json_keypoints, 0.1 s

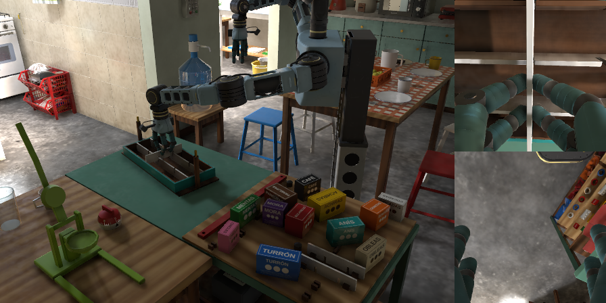R 385 -261 304, 0 0 -100, 0 100 0, 112, tips 19 -66 131, 19 66 131, -19 66 131, -19 -66 131. L 609 240 64, -4 3 -100, 75 -66 -5, 0, tips 18 7 130, 19 -8 131, -19 -8 131, -19 7 131. Base. Camera 122 1623 779, 16 -88 -45, -99 -16 -2
{"right": {"points": [385.0, -261.6, 424.5, 384.8, -327.2, 304.4, 384.8, -195.5, 304.6], "thumb": [18.6, -65.9, 131.2], "index": [18.6, 65.7, 131.2], "middle": [-18.6, 65.7, 131.2], "ring": [-18.6, -65.7, 131.2]}, "left": {"points": [613.2, 236.8, 184.2, 616.3, 233.6, 63.9, 601.3, 246.9, 64.8], "thumb": [18.1, 6.8, 130.3], "index": [18.6, -7.8, 130.5], "middle": [-18.6, -7.7, 130.9], "ring": [-18.6, 6.9, 130.7]}, "base": [0.0, 0.0, 0.000]}

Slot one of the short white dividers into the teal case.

{"right": {"points": [385.4, -261.4, 424.4, 385.0, -327.1, 304.4, 385.0, -195.4, 304.5]}, "left": {"points": [613.6, 237.7, 169.9, 615.8, 234.2, 49.5, 600.9, 247.5, 50.5], "thumb": [18.2, -12.0, 120.1], "index": [18.6, 20.9, 111.3], "middle": [-18.6, 23.2, 109.8], "ring": [-18.6, -23.5, 110.3]}, "base": [0.0, -0.1, 0.000]}
